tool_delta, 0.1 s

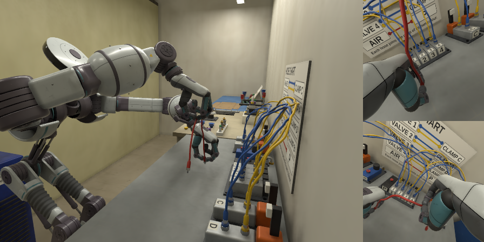R 58 175 786, 4 100 -2, 94 -5 -33, 0, tips 24 47 134, 28 66 136, 9 56 79. L 111 392 930, -3 99 -15, -91 3 41, 0, tips 24 -43 132, 28 -70 135, 9 -56 78. Base. Camera 433, 0 22 98, 100 -1 0

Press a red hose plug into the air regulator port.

R527507489499499502501t501509496i502491495m500500500 L488492461502504494500t502490496i501510495m500501501 B500500500
